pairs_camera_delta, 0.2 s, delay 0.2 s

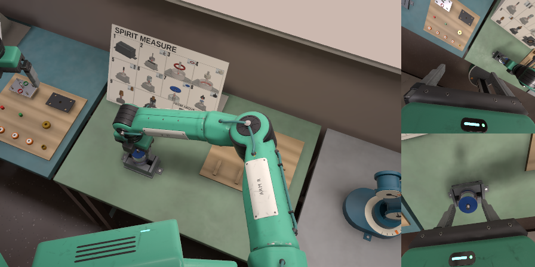R -203 56 1329, -1 45 89, 92 34 -17, 64. L -489 -137 1068, 1 44 90, 100 5 -3, 110. Base. Camera 1326, 0 -45 -89

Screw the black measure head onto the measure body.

R: position x=+26 y=-15 z=-28 rotation rx=+0.1 ry=-0.1 rz=+0.0 | L: position x=+0 y=+0 z=+0 | base forward=+0 left=+0 turn_left=+0.0
